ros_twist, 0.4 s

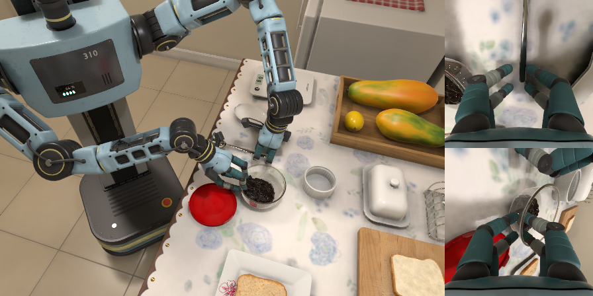R 478 280 793, 41 53 -74, 46 59 67, 1, tips 19 -8 131, 19 10 131, -19 10 131, -19 -8 131. L 410 398 768, -10 -11 -99, -74 68 0, 19, tips 19 18 131, 19 -17 131, -19 -17 131, -19 18 131. Camera 870 12 1543, -54 29 -79, 46 89 1

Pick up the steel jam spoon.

right_twist: {linear: {x: 0.001, y: 0.001, z: -0.001}, angular: {x: 0.00, y: 0.00, z: 0.00}}
right_gripper: {position: 0.000}
right_thumb: {thumb_x: 0.000, thumb_y: 0.013, thumb_z: -0.008}
right_index: {index_x: 0.000, index_y: -0.025, index_z: -0.017}
right_middle: {middle_x: 0.000, middle_y: -0.024, middle_z: -0.017}
right_ring: {ring_x: 0.000, ring_y: 0.023, ring_z: -0.017}
left_twist: {linear: {x: -0.031, y: -0.019, z: 0.028}, angular: {x: 0.00, y: 0.00, z: 0.00}}
left_gripper: {position: 0.020}
left_thumb: {thumb_x: 0.000, thumb_y: 0.000, thumb_z: 0.000}
left_index: {index_x: 0.000, index_y: 0.000, index_z: 0.000}
left_middle: {middle_x: 0.000, middle_y: 0.000, middle_z: 0.000}
left_ring: {ring_x: 0.000, ring_y: 0.000, ring_z: 0.000}
